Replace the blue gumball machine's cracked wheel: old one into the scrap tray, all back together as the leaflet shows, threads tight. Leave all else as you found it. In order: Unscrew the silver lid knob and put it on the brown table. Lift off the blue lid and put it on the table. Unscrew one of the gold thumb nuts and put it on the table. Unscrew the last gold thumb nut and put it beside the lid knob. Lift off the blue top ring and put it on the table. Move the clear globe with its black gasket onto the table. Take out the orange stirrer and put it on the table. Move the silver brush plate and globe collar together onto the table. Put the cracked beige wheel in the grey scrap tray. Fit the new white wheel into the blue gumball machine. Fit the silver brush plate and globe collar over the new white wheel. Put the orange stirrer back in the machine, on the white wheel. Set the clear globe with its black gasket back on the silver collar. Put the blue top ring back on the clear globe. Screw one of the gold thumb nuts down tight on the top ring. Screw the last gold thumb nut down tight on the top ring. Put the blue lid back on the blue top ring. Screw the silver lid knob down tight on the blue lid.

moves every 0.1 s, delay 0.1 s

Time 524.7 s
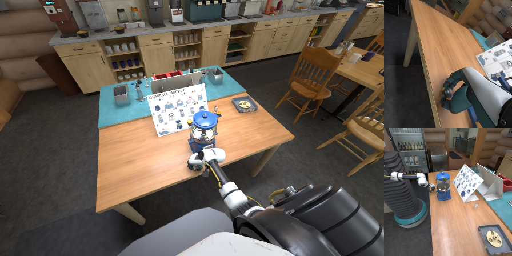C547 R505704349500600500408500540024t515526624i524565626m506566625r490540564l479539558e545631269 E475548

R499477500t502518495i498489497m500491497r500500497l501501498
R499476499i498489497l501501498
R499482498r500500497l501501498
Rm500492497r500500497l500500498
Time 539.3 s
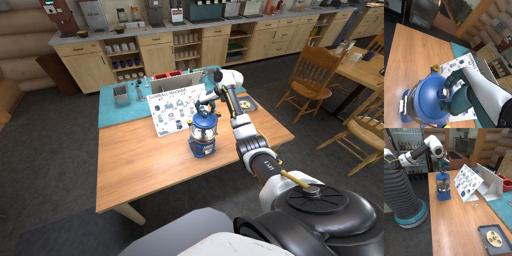C548 R518629392502600500402502518039t515520624i524574625m506574625r490541566l479539560e550601315 E475548

R500497497500462500500
R499497497500470500500
R500498497500482500500
R499498497500492500500
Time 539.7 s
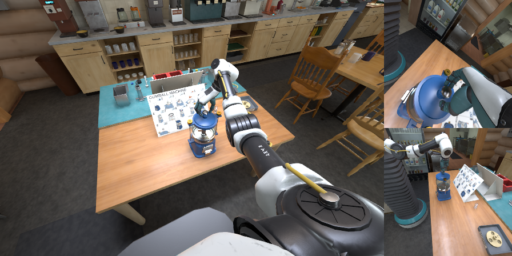C548 R519629392501600500406501466039t515520624i524574625m506574625r490540566l479539560e540586325 E475548

hold
hold
R500498498
hold
Rt500505500i500496500m500496500
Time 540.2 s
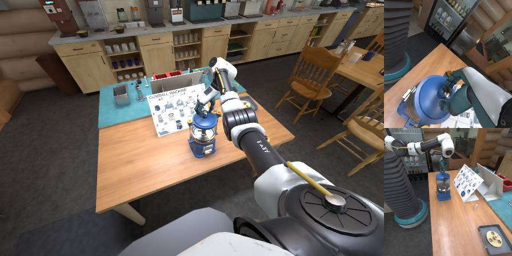C548 R519629392501600500409500459039t515520624i524574625m506574625r490540566l479539560e538583326 E475548

R499497498500501500500
R499497498500502500500m500496500
Rt500504500i500496500m500496500
R500499497500502500500t500504500i500496500m500496500
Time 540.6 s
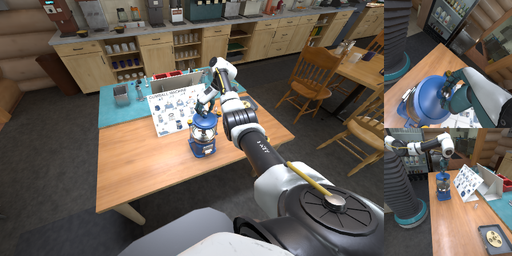C548 R518629392501600500408500461030t515524624i524570625m506570625r490540566l479539560e538583326 E475548

Rm500496500
R500498498501506500500t501509498i499496499m500497499l500500499
R500498499501518499500t502521493i499490497m500492496r500500497l500500497
R501499498500529499500t503529489i498486496m500488495l501500497
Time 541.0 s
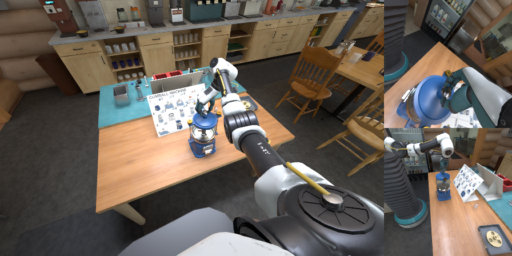C548 R519629392501600500406501466025t515527624i524568625m506567625r490540566l478539559e539585325 E475548

R500498498500535500500t503525491m500490496r500500497
R499498497501542501500t504525491i498485496m500489496r500500497l501501498
R499498498501549500500t505526490i498484495m499487495r500500497l501500498
R499498498501555500500t505523492i498486496m499489497l500500498
